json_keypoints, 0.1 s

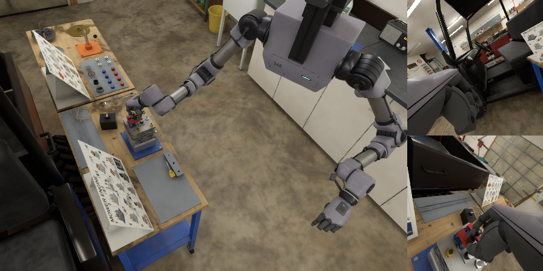R 429 -549 223, 0 0 -100, 2 -100 0, 8, tips 15 31 124, 22 63 125, 5 44 65, -12 41 58, -27 39 53. L 436 359 280, 32 -14 -94, -94 9 -34, 0, tips 21 -44 80, 20 -47 125, 5 -44 74, -11 -40 66, -27 -37 60. Base. Camera 1036 167 1256, -55 -30 -78, -57 81 9
{"right": {"points": [429.0, -549.3, 342.8, 428.3, -535.5, 222.8, 428.9, -563.1, 222.8], "thumb": [15.3, 30.7, 123.7], "index": [21.9, 62.6, 124.9], "middle": [5.0, 43.8, 65.5], "ring": [-11.6, 41.4, 58.2], "little": [-27.4, 38.9, 52.8]}, "left": {"points": [397.0, 376.1, 392.2, 426.5, 359.9, 276.6, 445.2, 358.0, 283.3], "thumb": [21.1, -44.3, 80.3], "index": [20.4, -47.4, 124.6], "middle": [5.0, -43.5, 74.1], "ring": [-11.3, -40.2, 66.1], "little": [-26.9, -37.2, 59.9]}, "base": [0.0, 0.0, 0.000]}

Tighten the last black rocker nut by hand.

{"right": {"points": [429.4, -551.8, 342.1, 423.9, -537.2, 222.1, 433.2, -565.6, 222.0], "thumb": [15.3, 28.1, 124.7], "index": [21.8, 64.4, 125.9], "middle": [5.0, 42.8, 72.5], "ring": [-11.6, 39.9, 64.7], "little": [-27.5, 38.1, 57.7]}, "left": {"points": [396.7, 375.9, 392.1, 426.2, 359.7, 276.4, 444.9, 357.9, 283.2], "thumb": [21.1, -44.8, 80.7], "index": [20.5, -47.3, 125.0], "middle": [5.0, -43.5, 74.0], "ring": [-11.3, -40.2, 66.0], "little": [-27.0, -37.2, 59.8]}, "base": [0.1, -0.1, 0.000]}
